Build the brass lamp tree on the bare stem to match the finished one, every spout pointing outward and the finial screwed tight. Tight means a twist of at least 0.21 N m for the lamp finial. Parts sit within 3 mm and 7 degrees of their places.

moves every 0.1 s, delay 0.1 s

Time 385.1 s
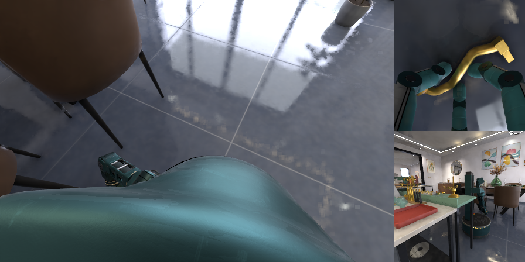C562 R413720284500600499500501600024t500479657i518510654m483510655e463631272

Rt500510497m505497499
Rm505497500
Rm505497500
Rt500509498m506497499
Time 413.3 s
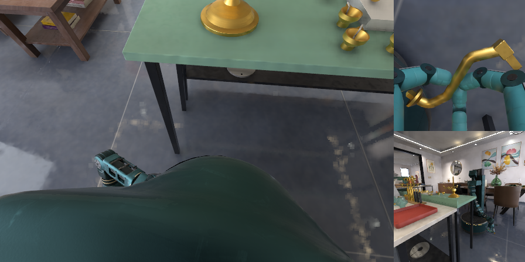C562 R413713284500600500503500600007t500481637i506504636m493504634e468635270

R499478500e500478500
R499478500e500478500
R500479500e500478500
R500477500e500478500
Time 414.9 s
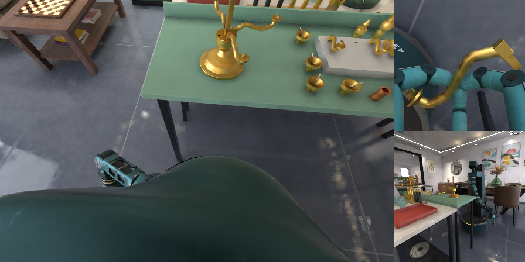C562 R413713284500600500503500600007t500481637i506504636m493504634e468635270

R500477500e500478500
R500478500e500478500
R500477500e500478500
R500478500e500478500
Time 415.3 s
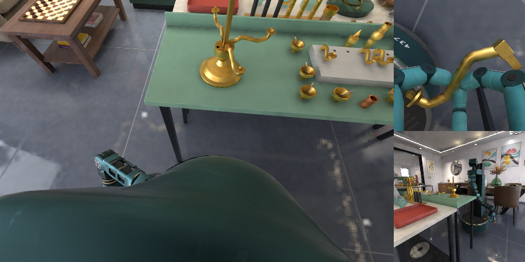C562 R413713284500600500503500600007t500481637i506504636m493504634e468635270

R500478500e500478500
R500478500e500478500
R500477500e500478500
R500477500e500478500
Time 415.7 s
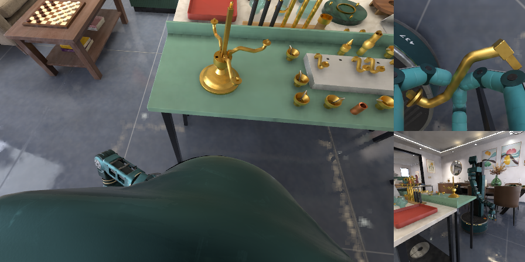C562 R413713284500600500503500600007t500481637i506504636m493504634e468635270

R500477500e500478500
R500479500e499478501
R500482500e498477501
R500485500e498478501
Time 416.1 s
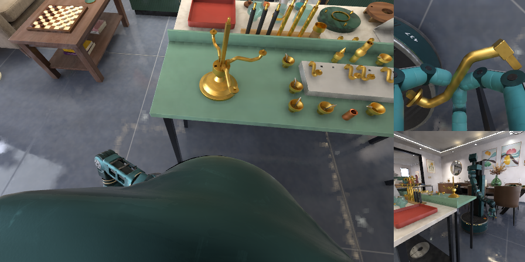C562 R413713284500600500503500600007t500481637i506504636m493504634e467635270

R500489500e499485501
R500492500e500492500
Re500497500
hold
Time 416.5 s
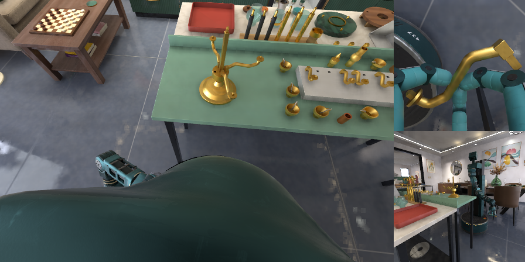C562 R413715285500600500503500600007t500481637i506504636m493504634e467634270

hold
R500497501500501501500
R500496503
R500496504500502501500
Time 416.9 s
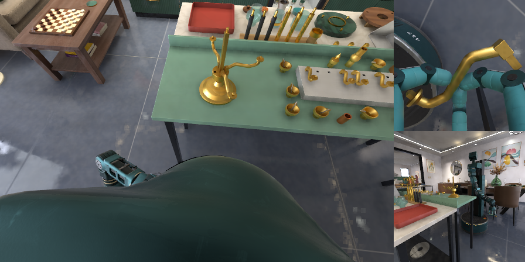C562 R413714285499600500504500600007t500481637i506504636m493504634e467634270

R499495504500503501500
R500494504501503501500
R500493506501503502500
R500492507501504503500
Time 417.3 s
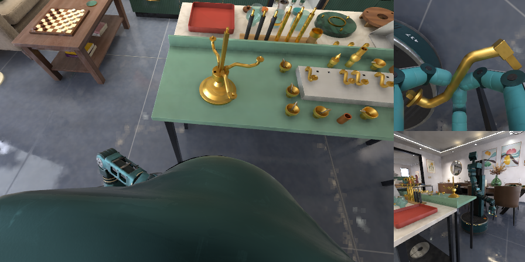C562 R413713286498600501507499600007t500481637i506504636m493504634e469635270

R499491507501505503500
R499490507501506503500
R499489508501506504500
R500488509501506504500
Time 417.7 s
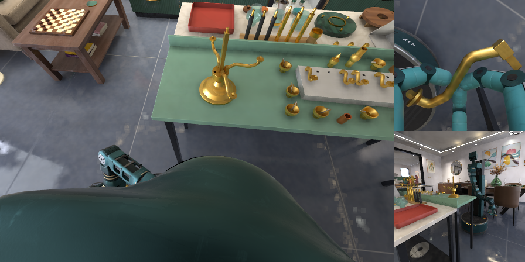C562 R413709290494600503515498599007t500481637i506504636m493504634e472636269

R501487510501507504500
R501485511501508505500
R502484511501508506500
R503483511502508506500
